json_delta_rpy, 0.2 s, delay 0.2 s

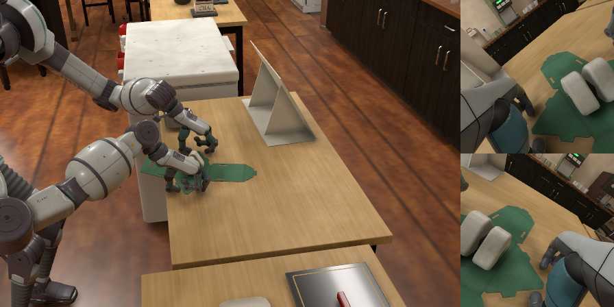R 721 -71 759, 2 0 -100, 100 6 2, 27, tips 24 25 133, 25 91 135, 9 54 93. L 706 174 759, 3 1 -100, -100 -6 -3, 27, tips 24 -25 133, 25 -90 135, 9 -55 93. Base. Camera 1062 -1296 1674, -14 84 -52, 99 15 -3

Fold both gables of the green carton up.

{"right": {"grip": 0.18, "thumb": {"thumb_x": -0.4, "thumb_y": 5.1, "thumb_z": 0.0}, "index": {"index_x": 1.7, "index_y": -5.4, "index_z": -0.6}}, "left": {"grip": 0.18, "thumb": {"thumb_x": -1.5, "thumb_y": -5.2, "thumb_z": -0.1}, "index": {"index_x": 0.8, "index_y": 5.4, "index_z": -0.1}}}
